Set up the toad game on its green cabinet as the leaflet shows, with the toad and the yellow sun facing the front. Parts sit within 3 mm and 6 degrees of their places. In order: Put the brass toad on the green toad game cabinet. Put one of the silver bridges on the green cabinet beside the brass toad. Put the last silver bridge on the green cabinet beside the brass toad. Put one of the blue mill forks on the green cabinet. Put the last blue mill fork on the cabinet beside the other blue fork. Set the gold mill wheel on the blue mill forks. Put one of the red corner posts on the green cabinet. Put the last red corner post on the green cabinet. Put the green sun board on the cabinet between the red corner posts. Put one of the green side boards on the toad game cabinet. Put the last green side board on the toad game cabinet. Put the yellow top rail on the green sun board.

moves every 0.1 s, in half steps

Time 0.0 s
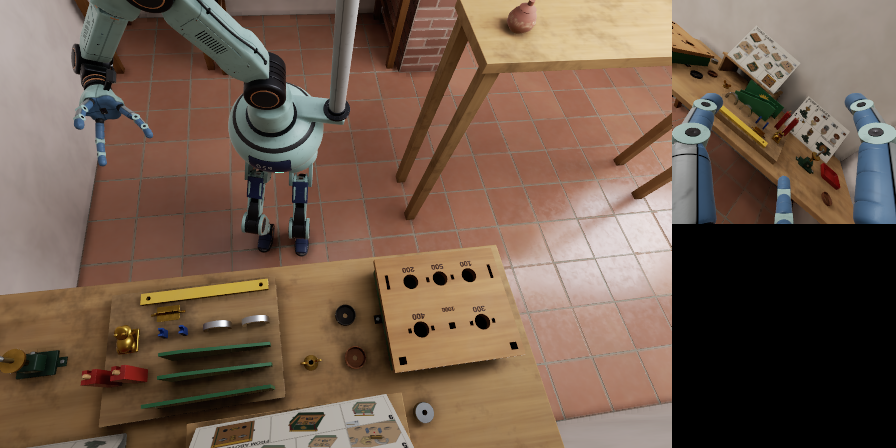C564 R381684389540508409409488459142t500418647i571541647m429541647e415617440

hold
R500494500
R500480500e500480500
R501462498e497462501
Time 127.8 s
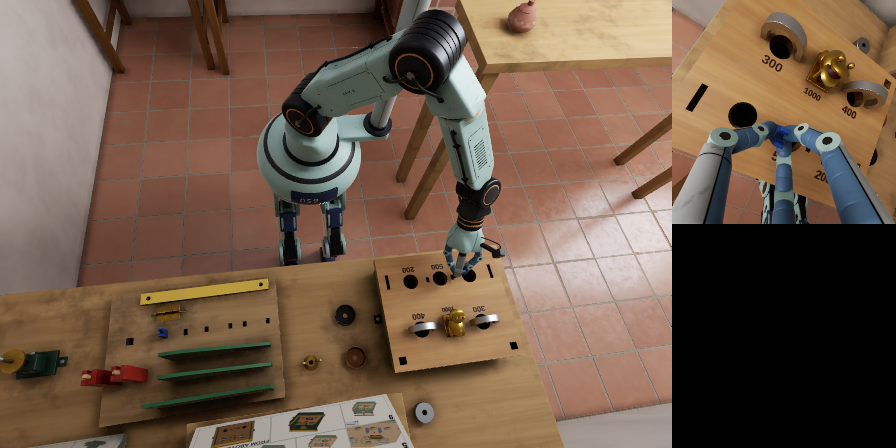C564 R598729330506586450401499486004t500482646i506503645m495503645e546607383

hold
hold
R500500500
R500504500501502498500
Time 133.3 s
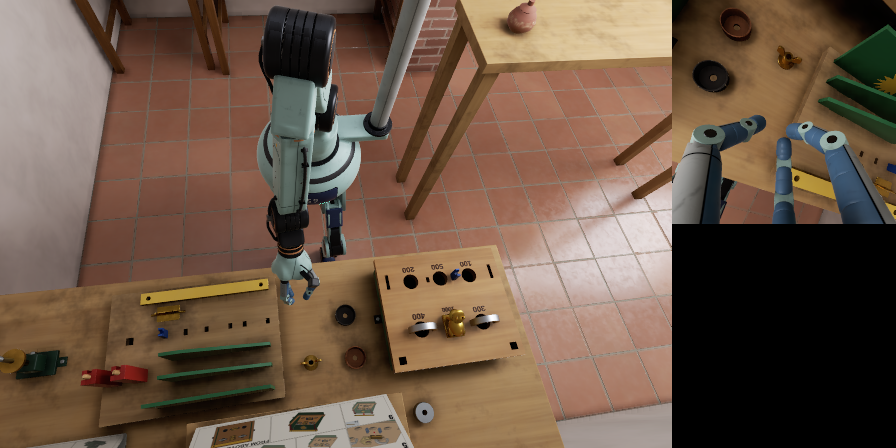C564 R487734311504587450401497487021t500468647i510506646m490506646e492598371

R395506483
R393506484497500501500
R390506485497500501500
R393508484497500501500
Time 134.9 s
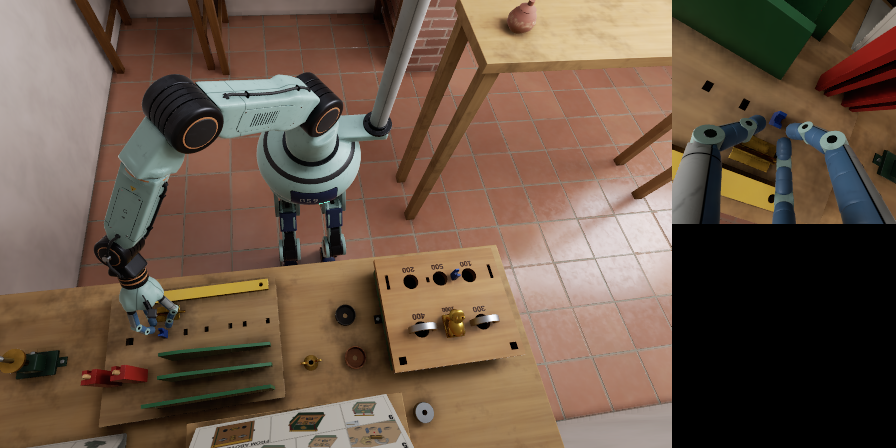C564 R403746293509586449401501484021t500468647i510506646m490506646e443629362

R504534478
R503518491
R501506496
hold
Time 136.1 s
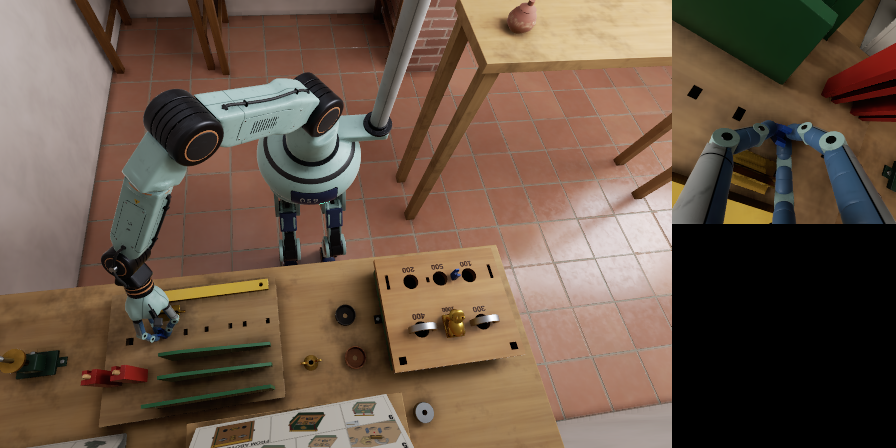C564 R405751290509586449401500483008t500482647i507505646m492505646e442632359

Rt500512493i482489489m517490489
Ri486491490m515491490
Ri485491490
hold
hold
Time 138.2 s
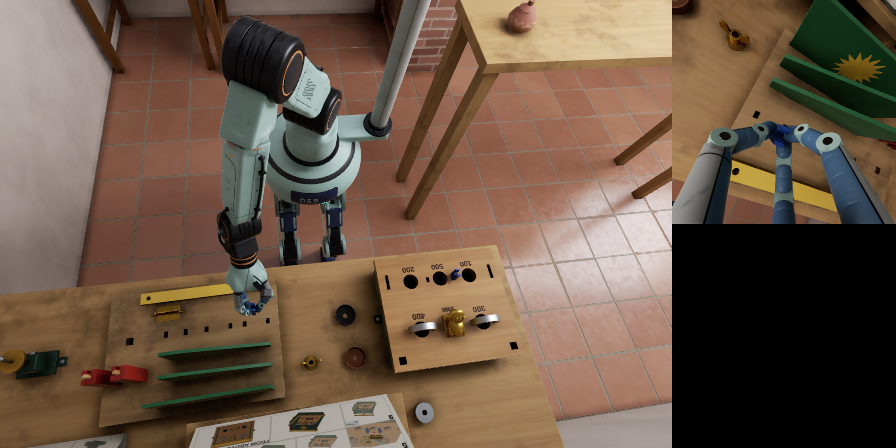C564 R467733304503585447401495486004t500482646i505503645m494503644e481601369

R605490522
R603490521503500499500
R599490519
R598490519
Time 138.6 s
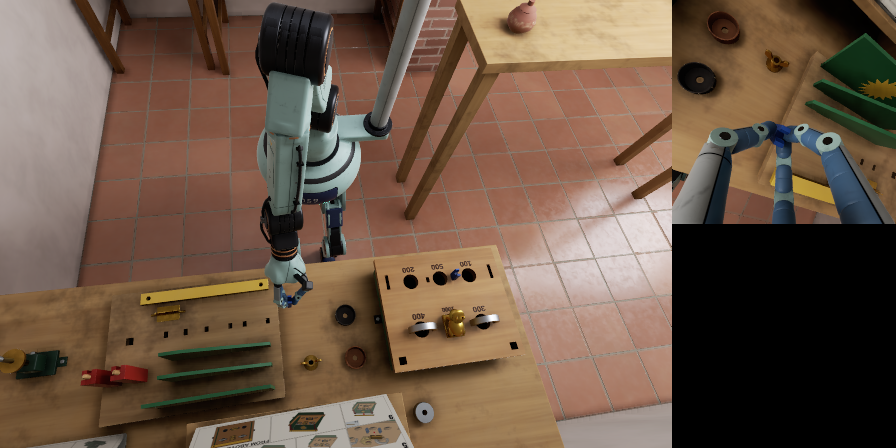C564 R489731308502585448401495487004t500482646i505503645m494503644e493597373

R598490519500500496500
R593490519
R591490519500498496500
R591492519
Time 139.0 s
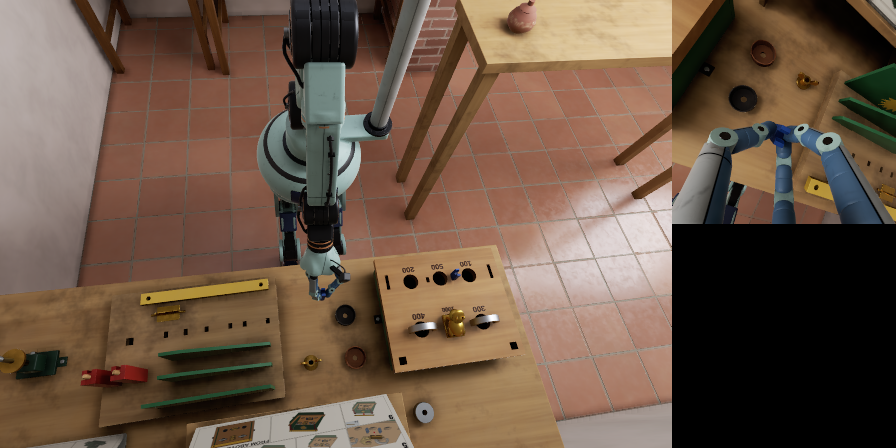C564 R509729313504585448401496486004t500482646i505503645m494503644e502595377

R591492519500498496500
R591490519
R591490519
R589490518499498497500
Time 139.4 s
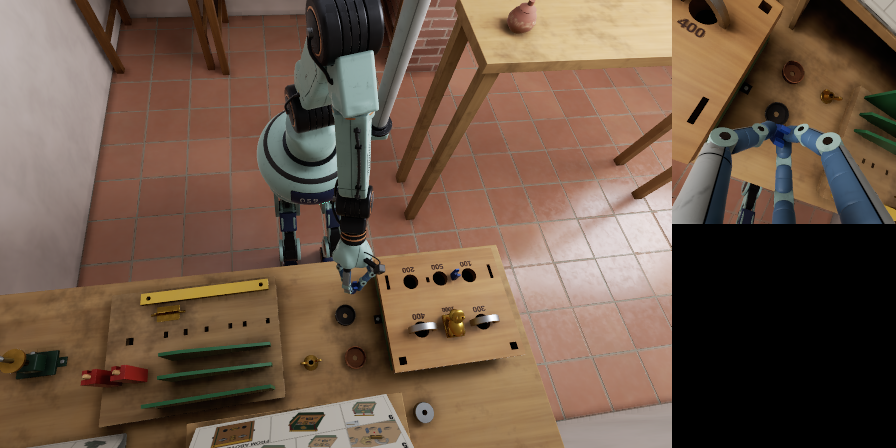C564 R529727317506585447401498486004t500482646i505503645m494503644e510594381

R589490518500498496500
R589488518500500496500
R589488518
R591490519
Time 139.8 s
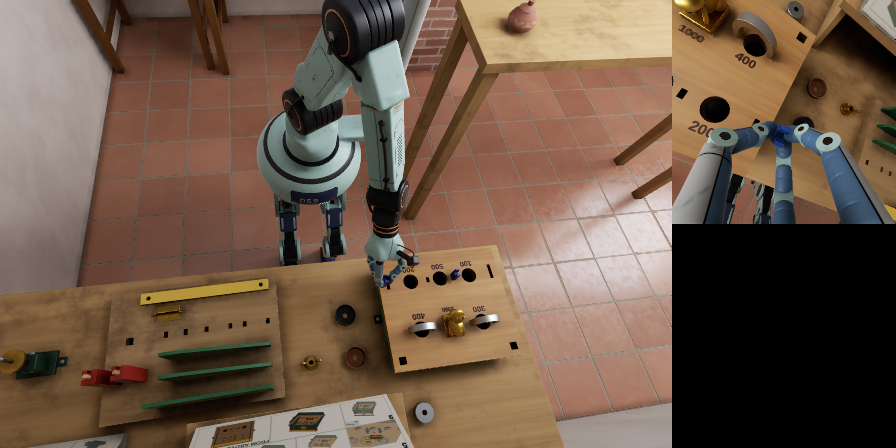C564 R548725321507584447401499485004t500482646i505503645m494503644e518594384

R595490520
R596488518
R599490519503500499500
R598498519504500500500
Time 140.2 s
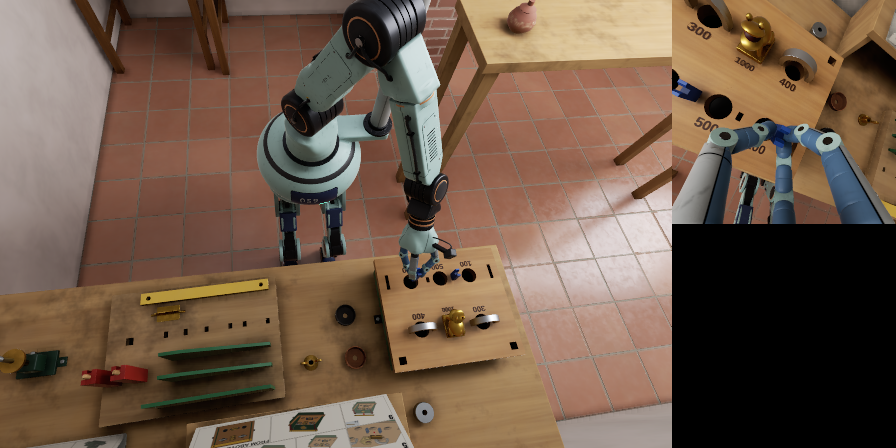C564 R569722326507585447401499485004t500482646i505503645m494503644e527596385

R572518514
R540536506
R516540502
R504532501
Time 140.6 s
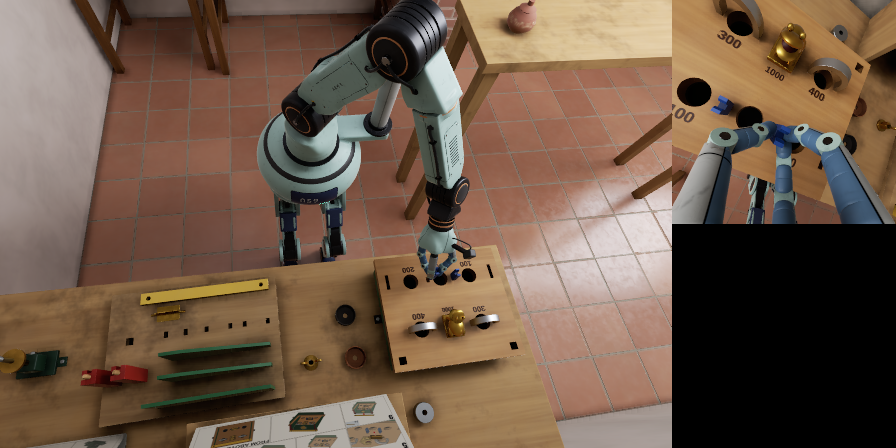C564 R580728328507585448401499486004t500482646i505503645m494503644e536601383

R499518502
R498504499
hold
hold
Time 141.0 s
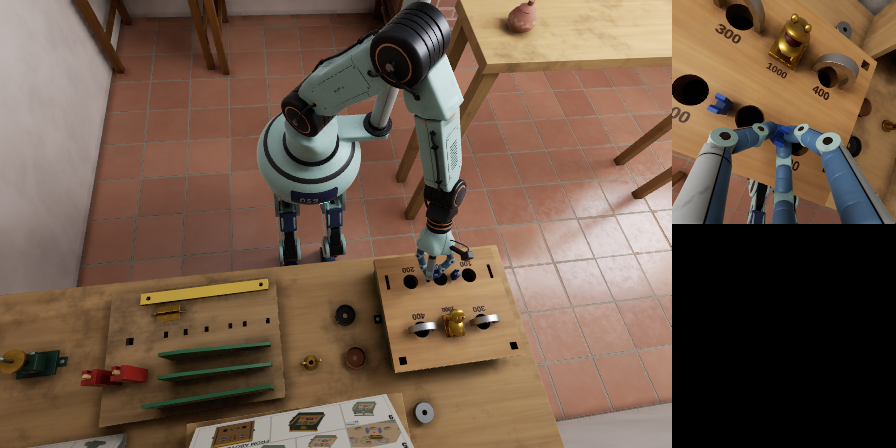C564 R579731328507585449401500485004t500482646i505503645m494503644e537602382

R500500500
R500504500501498496500
R500506500502498494500
R498508499
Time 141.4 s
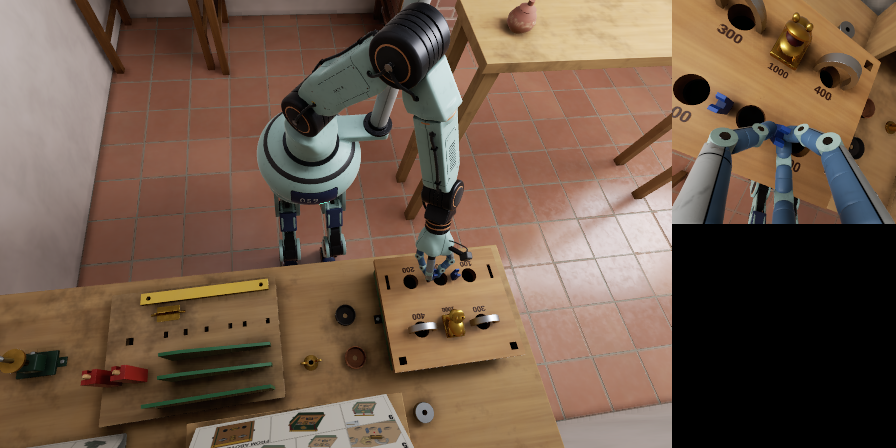C564 R579731328510586449401502485004t500482646i505503645m494503644e537602381

R498508499
R500510500
R500510500
R500510500
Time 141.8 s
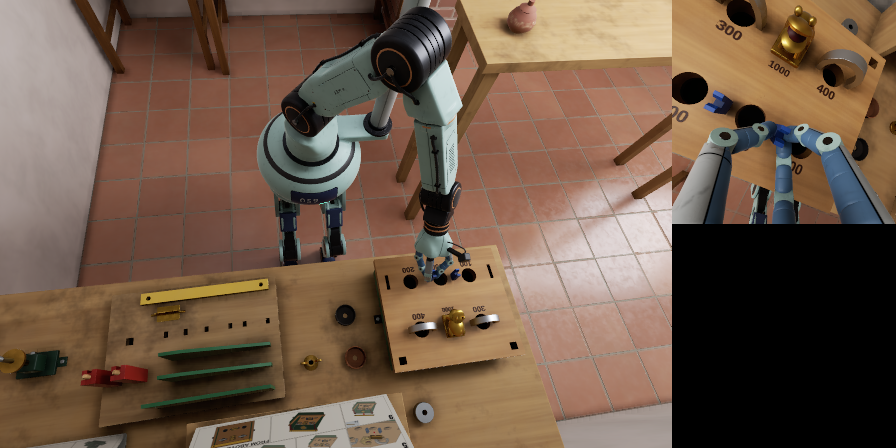C564 R579733328510586449401502484004t500482646i505503645m494503644e538604380

R500508500
R500508500
R500510500
R500510500
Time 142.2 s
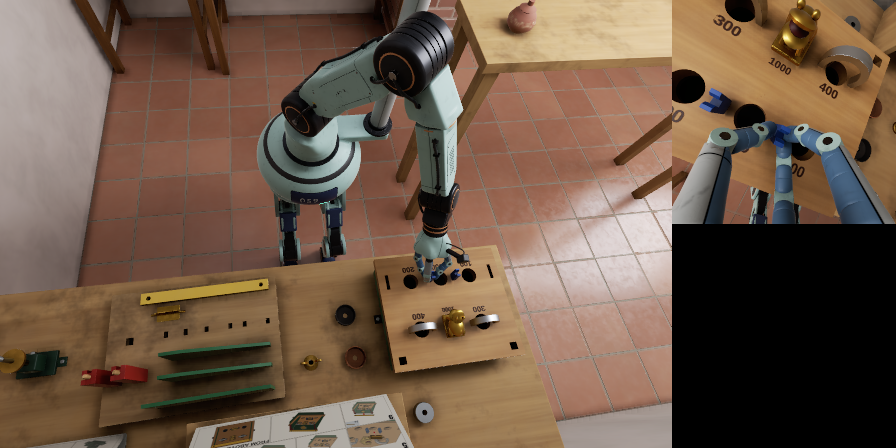C564 R579735328510586449401502484004t500482646i505503645m494503644e539605379

R500508500
hold
R500502500
hold
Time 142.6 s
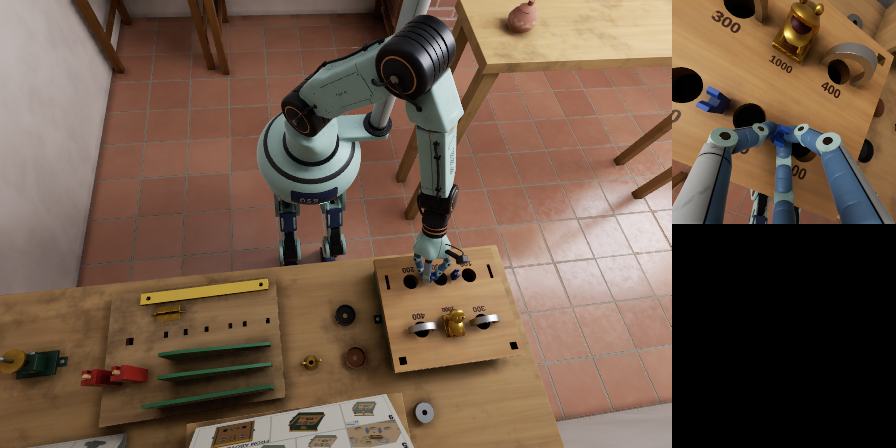C564 R579737328510586449401502484004t500482646i505503645m494503644e540606378

hold
Rt500509496i489493493m511494493
Rt500503499i496498498m504498498
R500498500t500499500i501501500m499501500
Rt500497500i503502500m497502500
Rt500495500i504502500m496502500
Rt500490500i513507501m488507501
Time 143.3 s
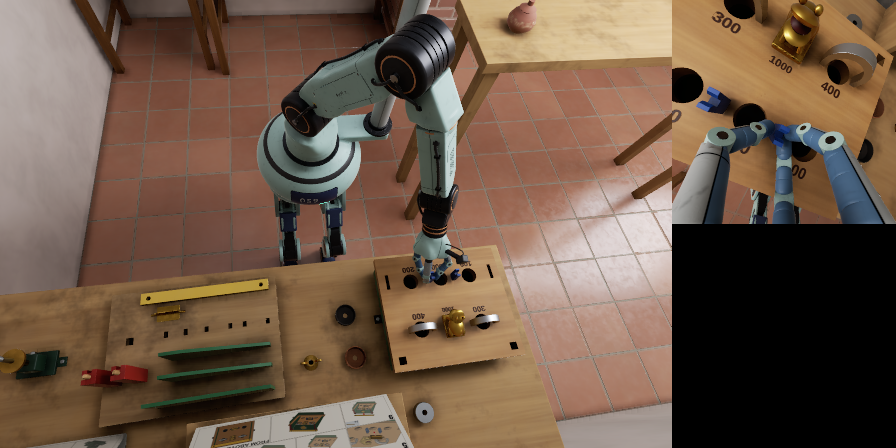C564 R579736328510586449401502484011t500479646i508505645m491505645e540605379

Rt500492500i513507501m488507501
Rt500498500i511506501m490506501
Rt500503500m494503501
hold
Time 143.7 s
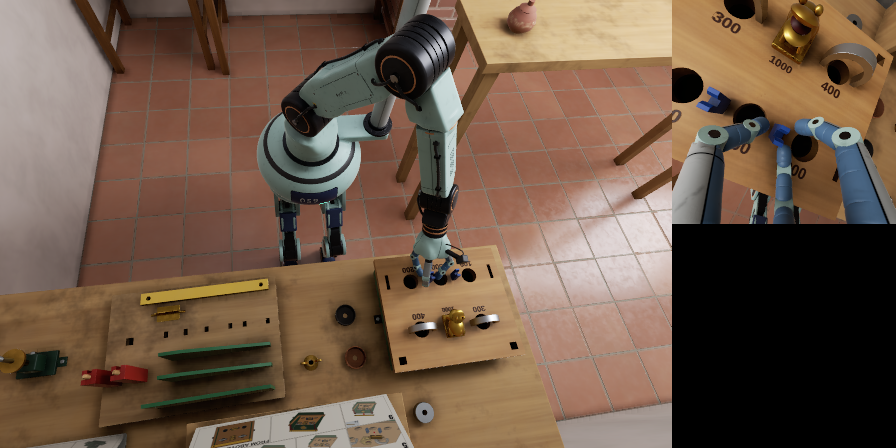C564 R579736328510586449401502484033t500473646i520512646m480512646e540605379

hold
Ri501500500
hold
hold
R499486508t500501499i498499499m502499499
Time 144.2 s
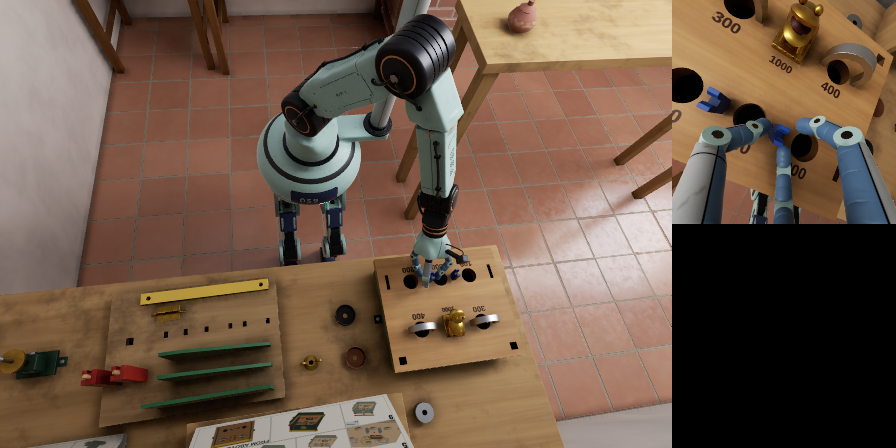C564 R579736328510586449401502484033t500475646i521512646m479512646e540605379

R498472516t500506498i492495497m508496497
R495458526500498500500t500502500i497498499m503499499
R484452526502494501500t500506498i492496497m508496497
R446462512506484507500t500499502i502502502m498501502
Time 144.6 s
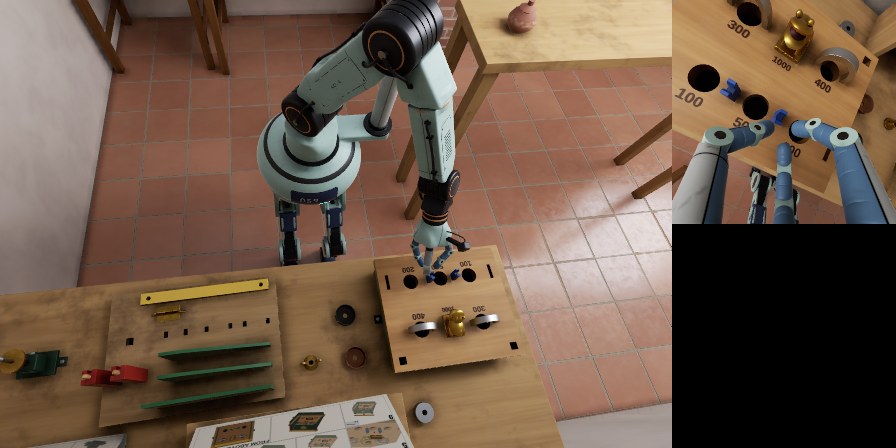C564 R577727333511586450402502481021t500480645i515509644m485509644e533599385

R408478494509472512500t500502499i497498499m503498499
R389492483509468512500t500496502i504502502m496502502
R388498480509468512500t500499501
R386502479509470512500
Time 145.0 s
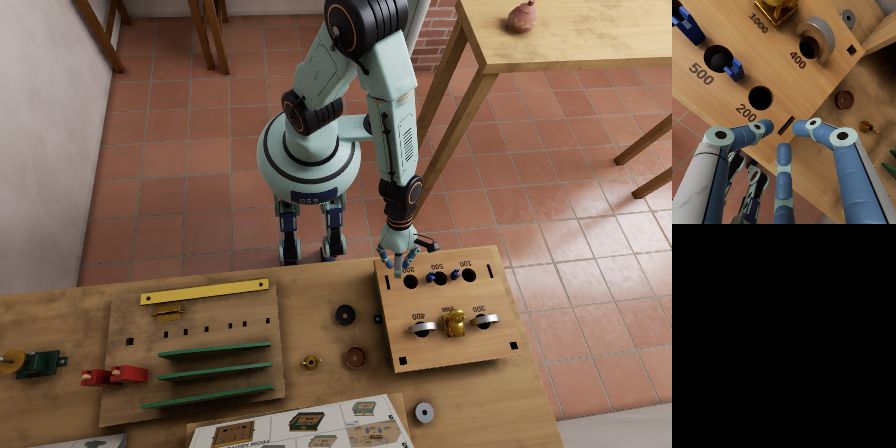C564 R553725330514590459409495458026t500478646i518510646m482510646e518593386

R387506478507472511500i502501501m498501501
R387506476507474511500
R389508476507476509500
R391508479507476509500
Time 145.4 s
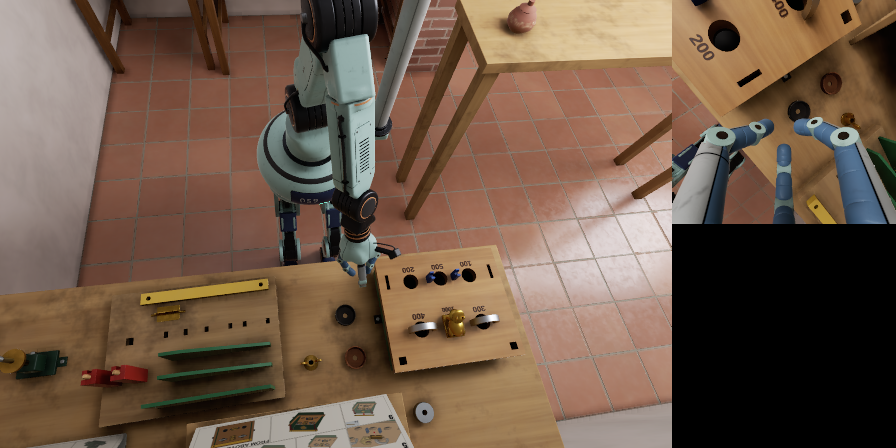C564 R529726324516593467420492440027t500478647i519511646m481511646e507592385

R390510481507478511500
R390510481506478513500
R388512480507476511500
R390512481507474511500
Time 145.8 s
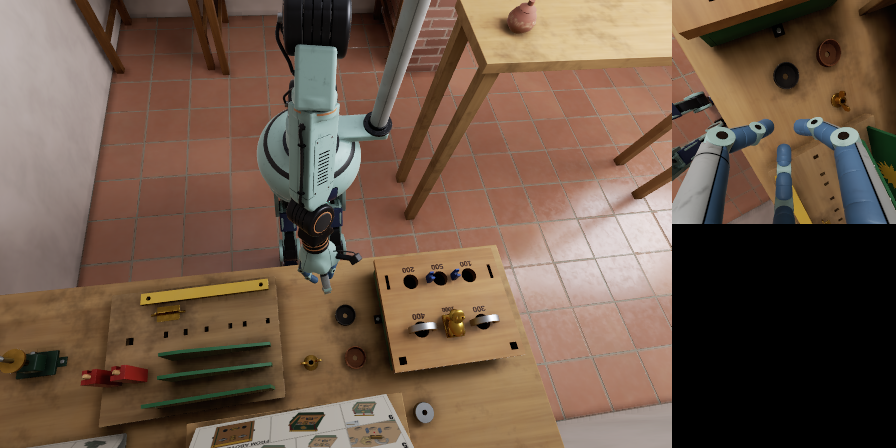C564 R505728320514596474433490426027t500478647i519511646m481511646e499593381

R389512478507474511500
R392510480507476511500
R390510481505476510500
R392510482505476508500
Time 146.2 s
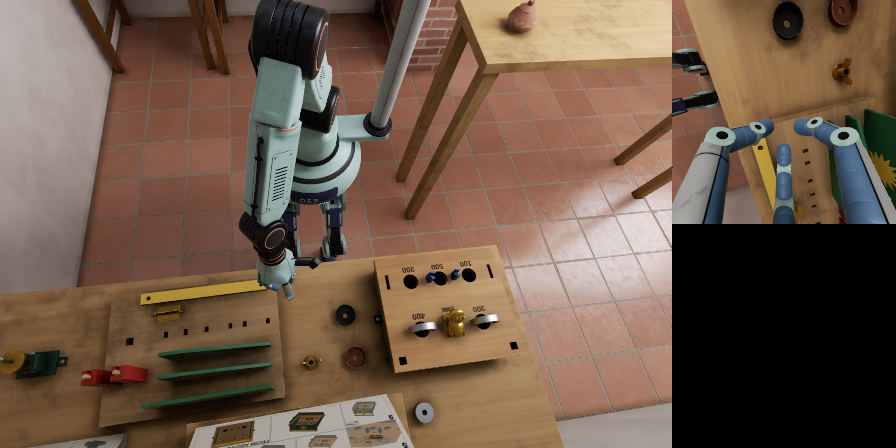C564 R481730316512597481449489414027t500478647i519511646m481511646e490597375

R392512480505476508500
R392512480505476508500
R392512482505474508500
R392512482505476508500
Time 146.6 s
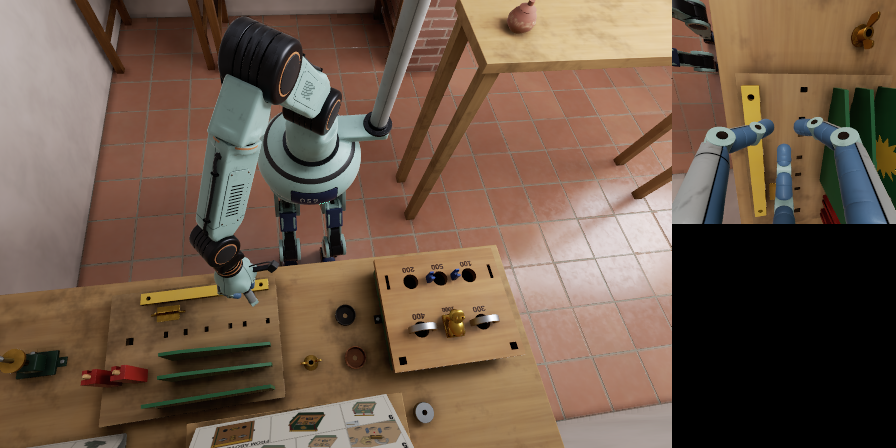C564 R457732312510599487467491406027t500478647i519511646m481511646e478602368

R392512482505476508500
R390512481505476508500
R392514482505474508500
R394514480505472508500
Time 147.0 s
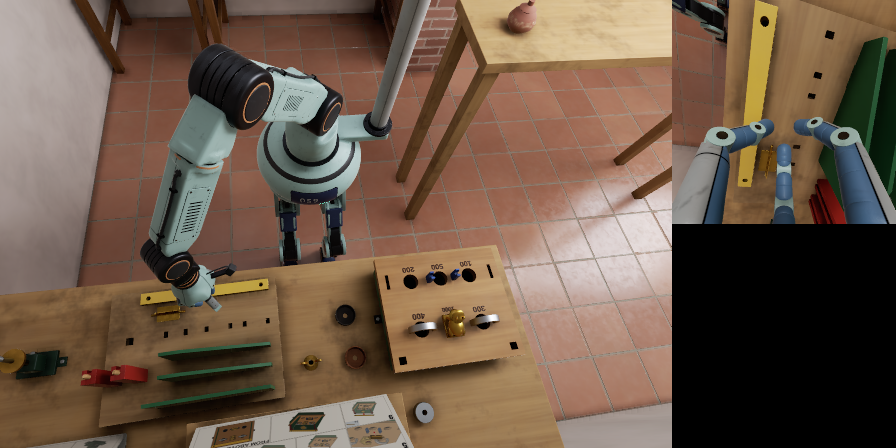C564 R436735308508599493484494401027t500478647i519511646m481511646e466611362

R394514480505472508500
R392516480503470510500
R398520482503468510500
R419532487504474508500
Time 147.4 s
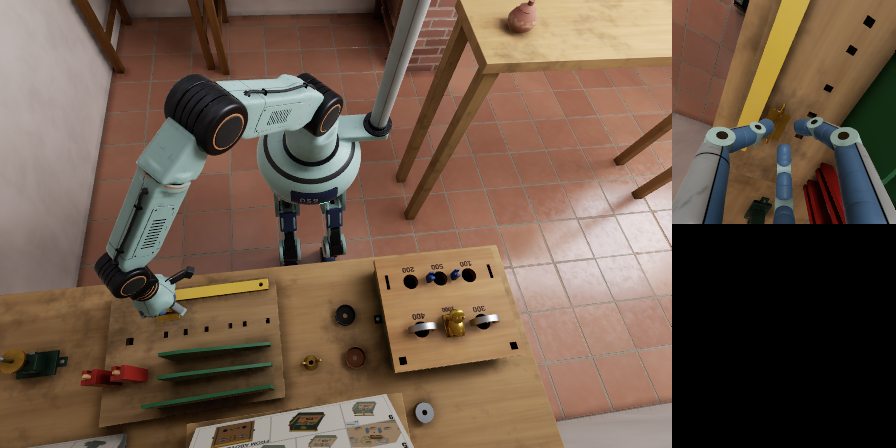C564 R411739304502600498510498401027t500478647i519511646m481511646e455622358

R446544491502482507500
R472544494500490504500
R492538497
R501522498
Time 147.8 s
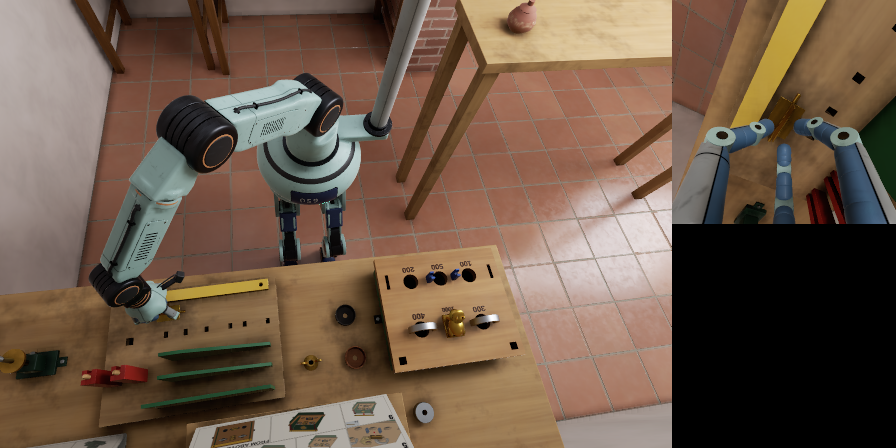C564 R405748303501600499516499401027t500478647i519511646m481511646e449631355

hold
hold
R502500501
R502502501t500505500i496498500m504498500
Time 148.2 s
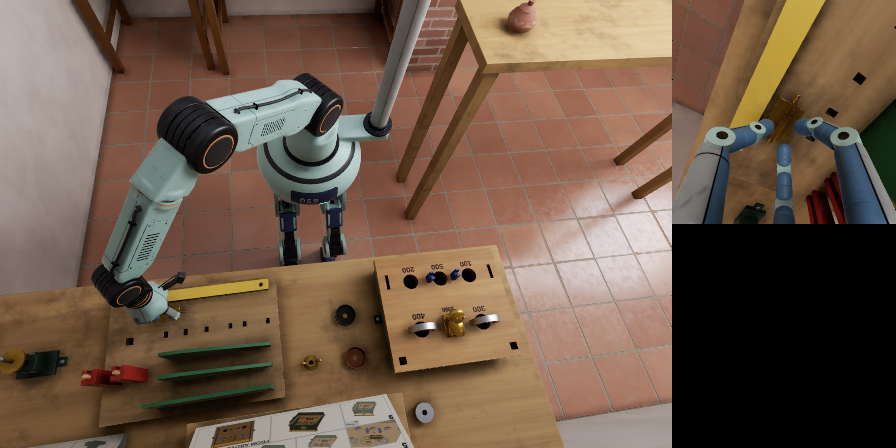C564 R405748303500600499516499401027t500478647i519511646m481511646e450631354

R502512501
R501520503t500505500i496498500m504498500
R500524500t500505500i496498500m504497500
R500520500t500505500i496498500m504497500
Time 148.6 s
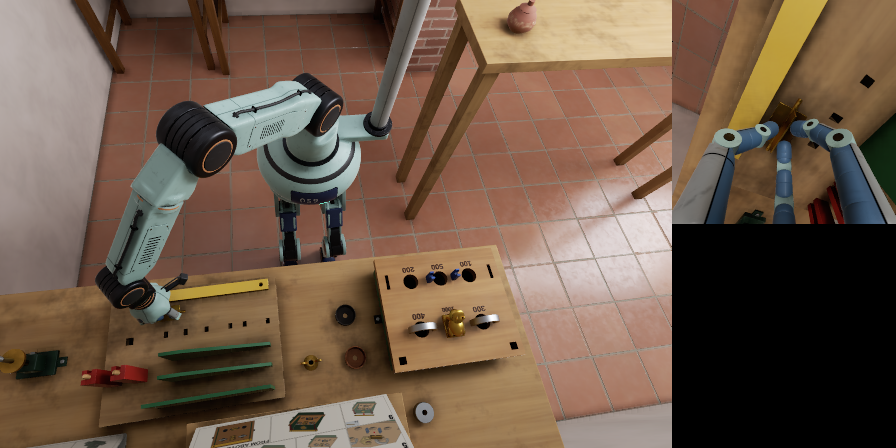C564 R406752303500600499516499401016t500485647i514508647m486508647e449633353

R500512500t500505500i496498500m504497500
Rt500505500i496497500m504498500
Rt500505500i496497500m504498500
Rt500505500i496497500m505498500
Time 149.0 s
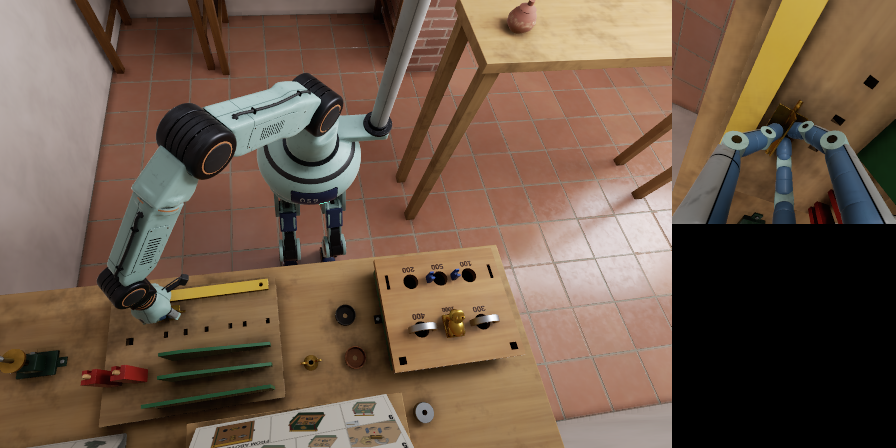C564 R406753303500600499516499401006t500490647i510506647m490506647e449634353

Rt500500499i495497500m503498500
Ri495497499m500500499
Rt500502499m501498499
Rt500507498i496497497m505496497
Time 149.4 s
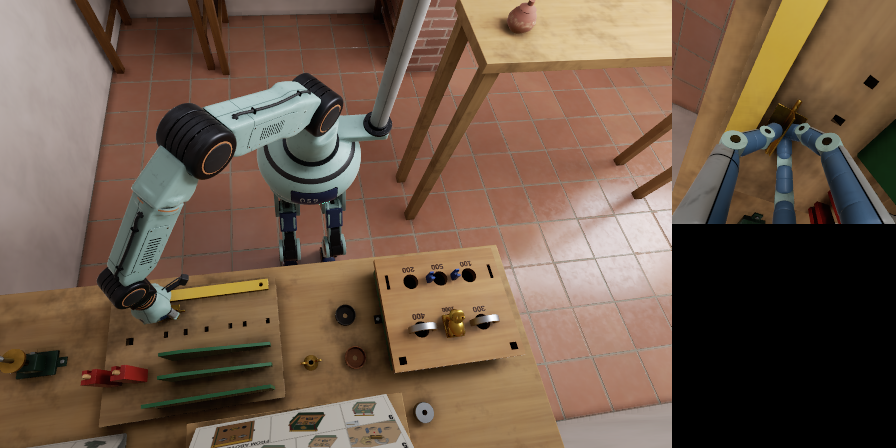C564 R406753303500600499516499401003t500489647i507505647m491505647e449634353

Rt500511496i493495495m509494495
Rt500512495i490493493m512493493
R500498500
R500484500t500510495m510492494
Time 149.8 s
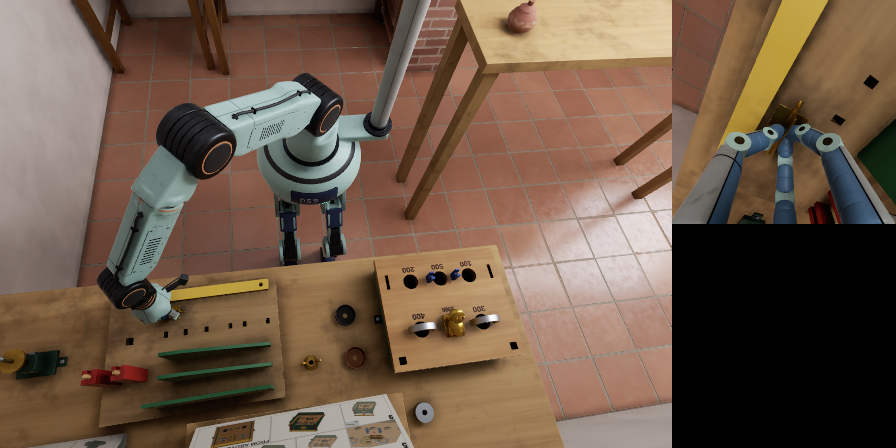C564 R406753303500600499516499401000t500492647i506505647m494505646e449634353

R502468501m509492494
R508456501
R523450502
R556454505502500501500
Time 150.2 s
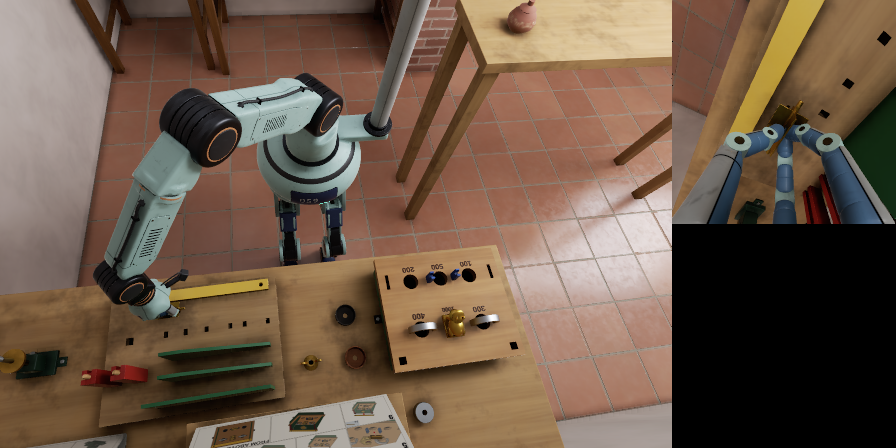C564 R409743304500600498516498401000t500492647i506505647m494505646e452627355

R586462508
R605470509503500499500
R608476512503502499500
R608478512t500510494i492492494
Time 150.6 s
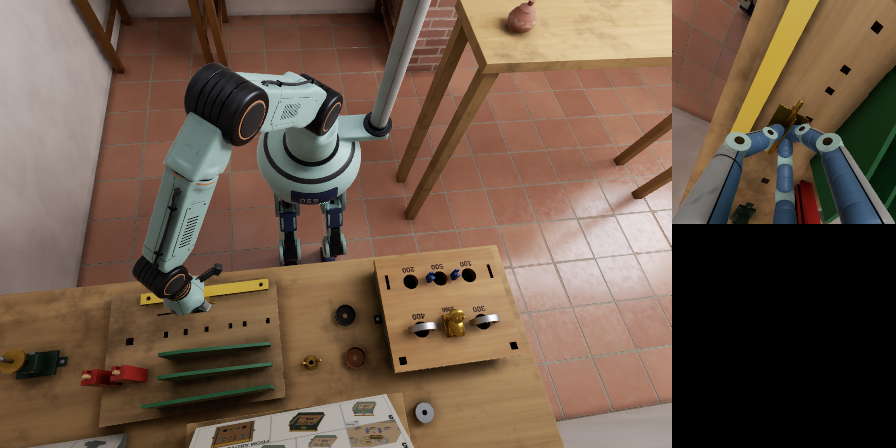C564 R432737306500600500515500401000t500492647i506505647m494505646e464616358

R608478512
R608478512503500499500
R608478512
R608480512
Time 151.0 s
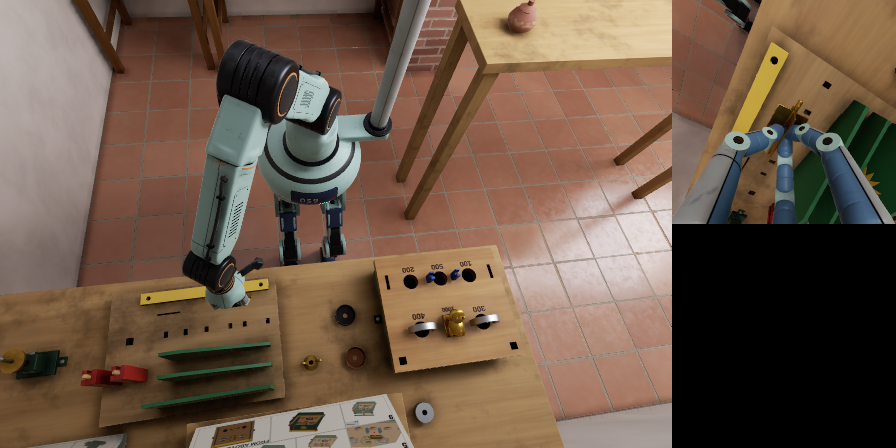C564 R455732309499600500515500401000t500492647i506505646m494505646e477607362

R610480513
R608480512
R607482510
R609482510
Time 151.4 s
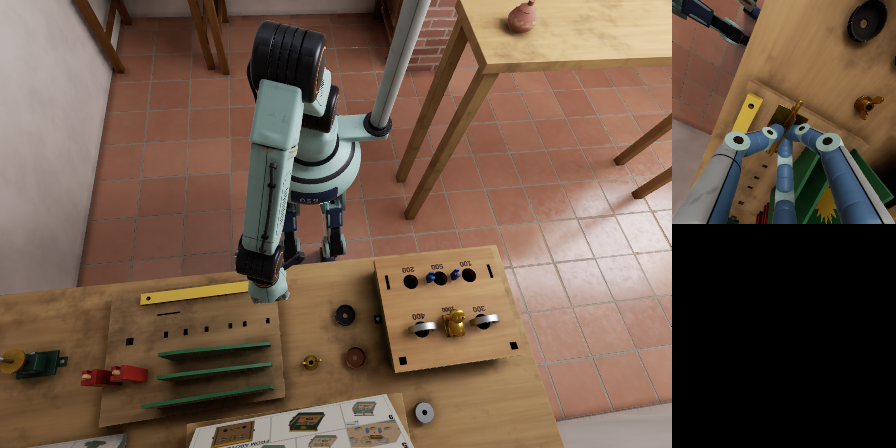C564 R479728312500600500515500401000t500492647i506505646m494505646e489601367

R609482510
R610482513501502498500
R608482512
R608482512
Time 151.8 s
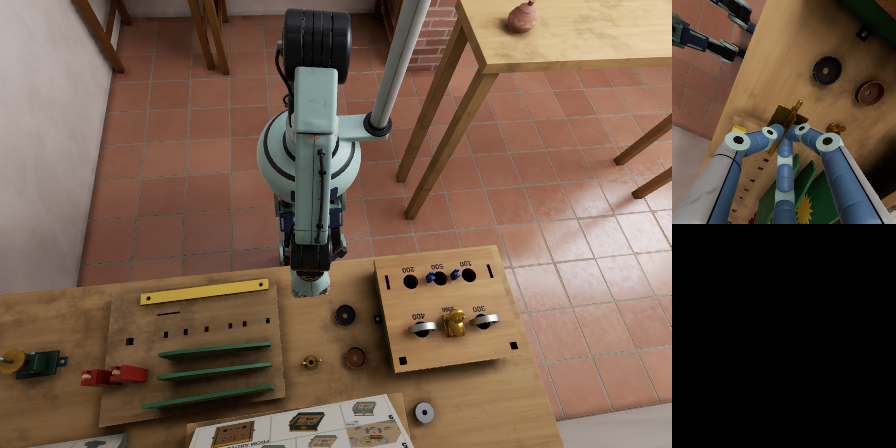C564 R503724315500600500514500401000t500492647i506505646m494505646e499598372

R608484512
R610484513
R610482513
R608482514
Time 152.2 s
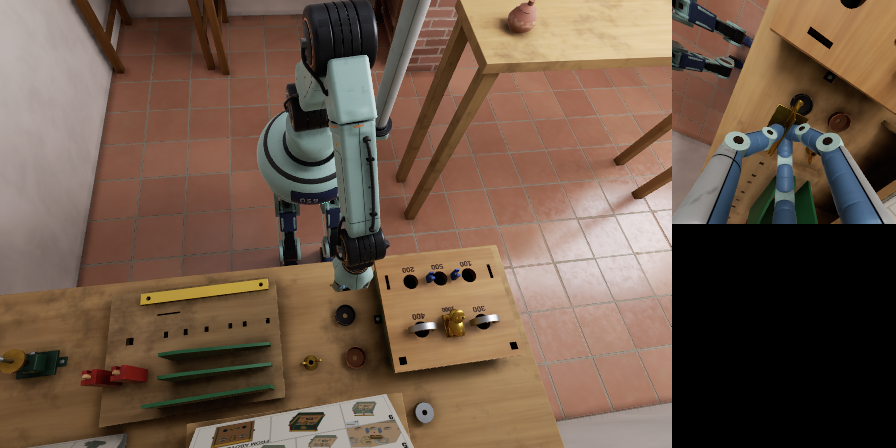C564 R526721319500600500514500401000t500492647i506505646m494505646e508596376

R608484514t500511494i493492494m508492494
R610486515
R612486514
R610486515503500497500
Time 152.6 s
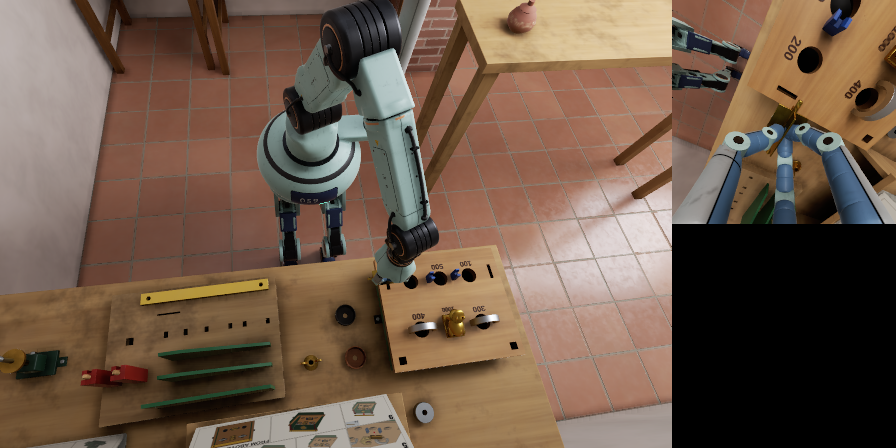C564 R550718322500600501514501401000t500492647i507505646m494505646e516597377

R610486515
R610488515501502498500
R610492515
R610496515499500497500
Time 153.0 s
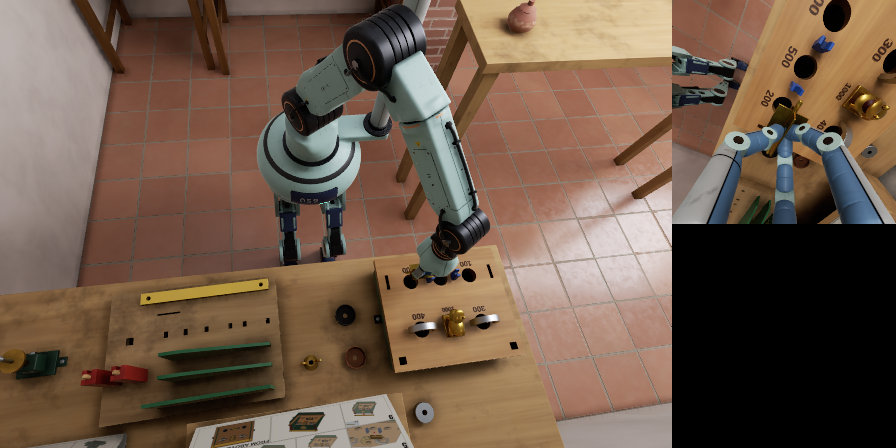C564 R574715326501600501513501401000t500492647i507505646m494505646e526600376

R606500513499500497500
R586518510498500499500
R561538508
R531544503i493492496m507492495
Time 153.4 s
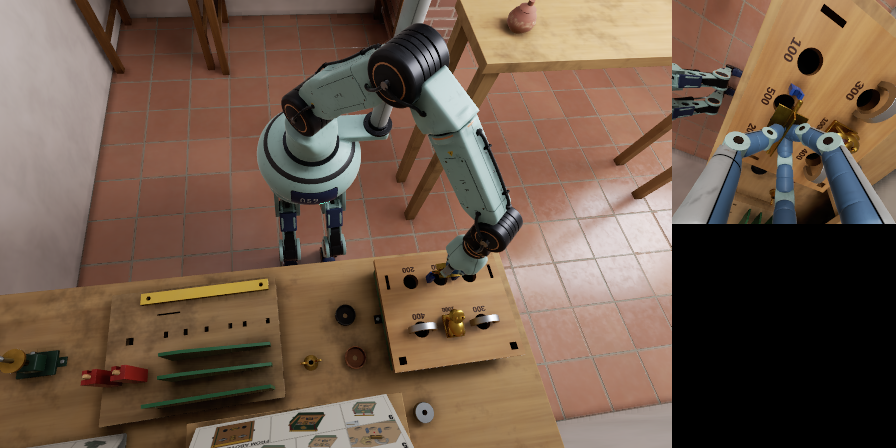C564 R590719328500600500513500401000t500492647i507505646m494505646e537606374

R508536501
R498520499
hold
hold
hold
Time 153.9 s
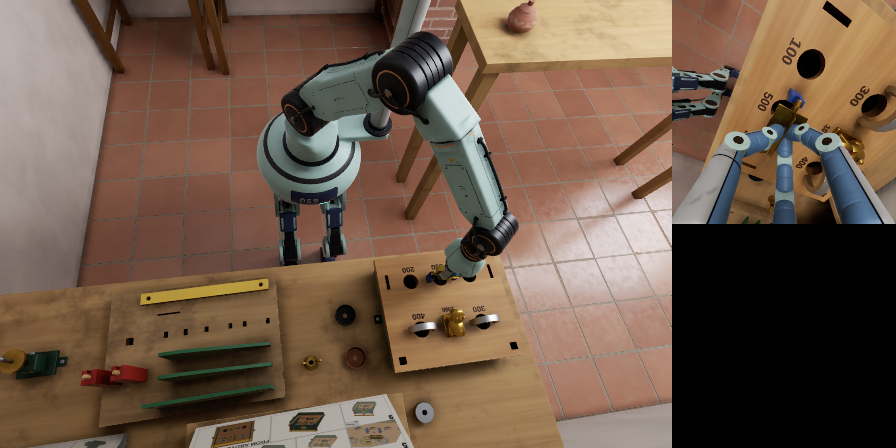C564 R591724328501600500513500401000t500492647i506504647m494505646e539608373

R500502500500502500500
R500506500
R500508500503502499500
R500510500504502500500
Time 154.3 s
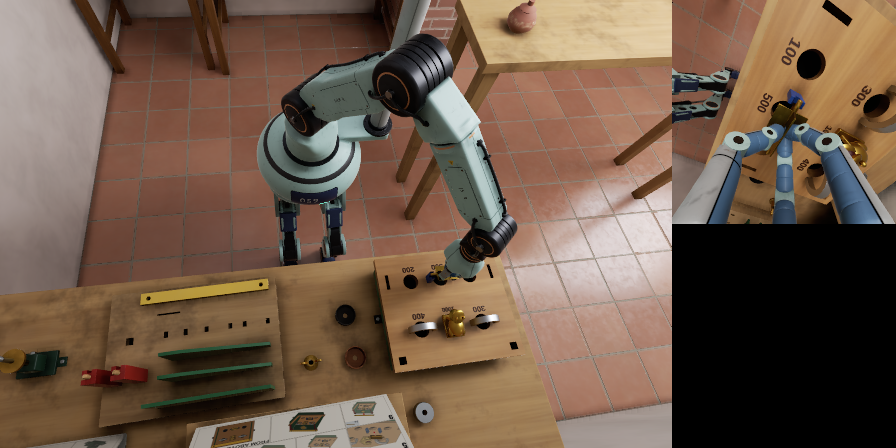C564 R591725328502600501511501401000t500491647i506504647m494505646e539609372

R500510500
R502510501502500501500
R502508501
R500508500
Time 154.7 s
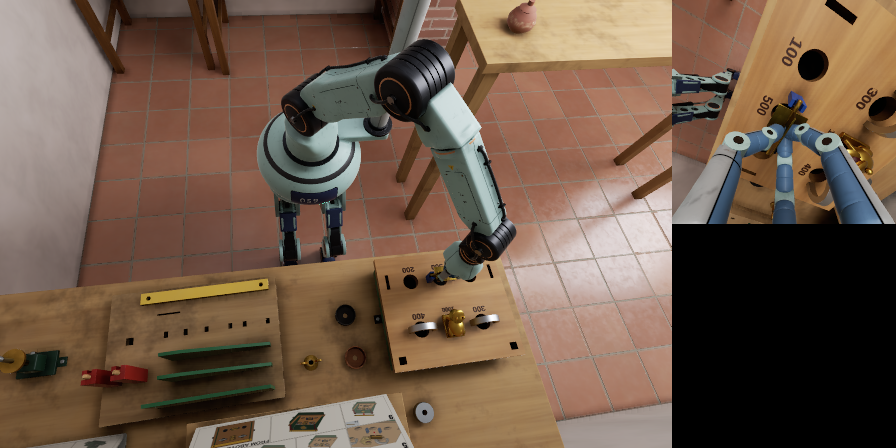C564 R591727329501600503511503401000t500491647i506504647m494505646e540610371

R500510500t501512494i494492495m507492495
R500510500
R500510500
R500510500
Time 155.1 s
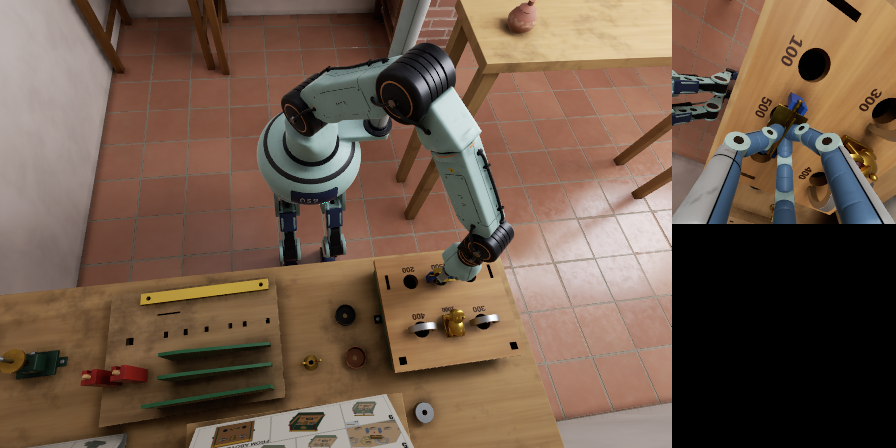C564 R591730328501600503511503401000t500491647i506504647m494505646e541611370

R500508500
hold
hold
R501500498t500506497i497496498m503496498
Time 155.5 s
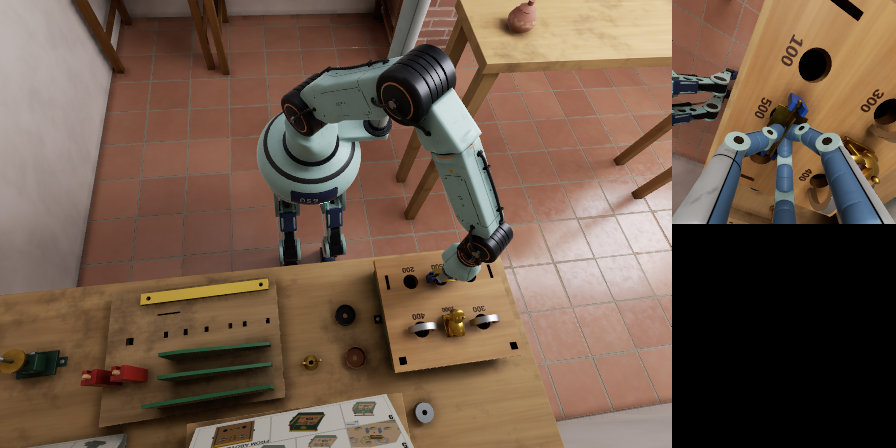C564 R591730328501600503511503401000t500491647i506504647m494505646e541612370

Rt500499500i499500500m500499500
R501500498t500498500i502501500m498501500
Rt500496500i504502500m496502500
Rt500492499i508504499m492504499
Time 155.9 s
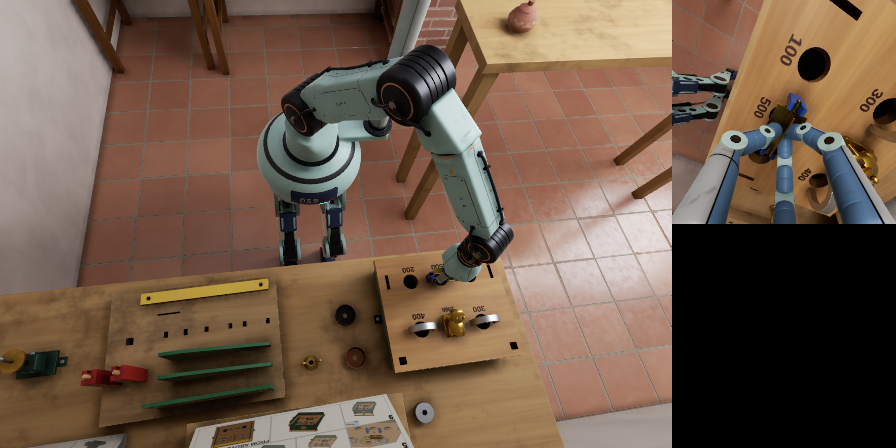C564 R591730328501600503511503401006t500488647i509506647m492506646e541612370

Rt500491499i508504500m492504500
Rt500495500i506503500
Rt500499500m497501501
R500492500t500490500i510506500m490505501
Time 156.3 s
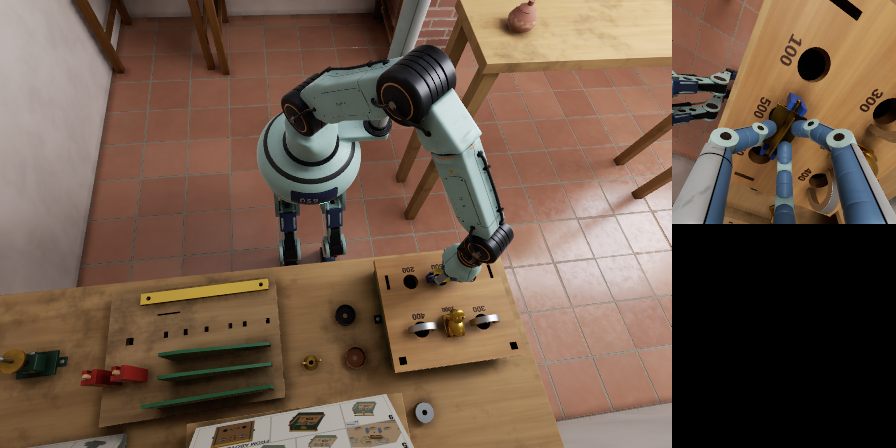C564 R591730328501600503511503401020t500481647i516509647m485509646e541612370

R501478498t500478500i520511500m480511501
R496464499t500478500i520511500m480511500
R492454497498502499500
R471456492494508500500
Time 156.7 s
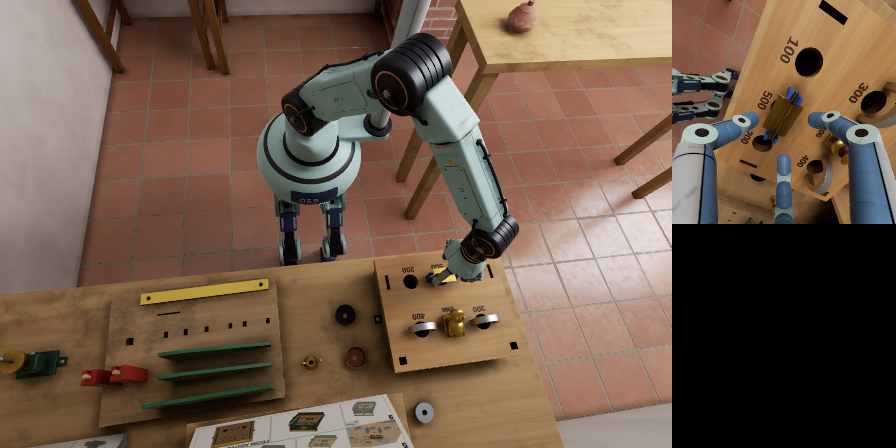C564 R590722327502600501510501401065t500459647i535520647m465520647e538608372

R435472485485518499500
R409490481481524499500
R398500482480526497500
R394506480481526495500
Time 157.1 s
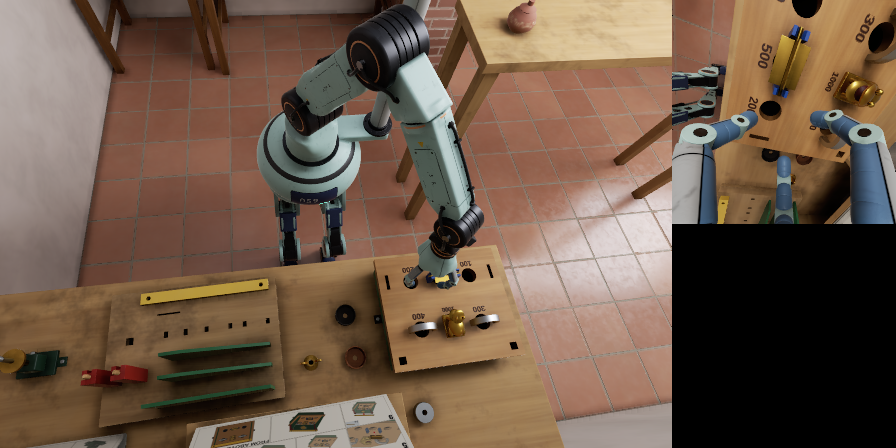C564 R570720323503599487492488401068t500458647i536521647m464521647e527600377

R394510480481524495500
R394510482482522496500
R396508481483520494500
R396508481484520492500
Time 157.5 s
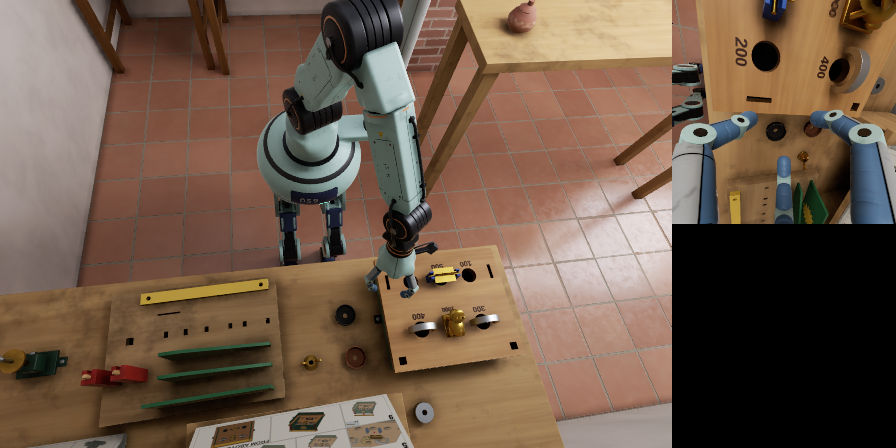C564 R548722318506596474475476406068t500458647i536521647m464521647e516595380

R394510480486520493500
R395508478485520494500
R394506476485520494500
R394506476486518493500
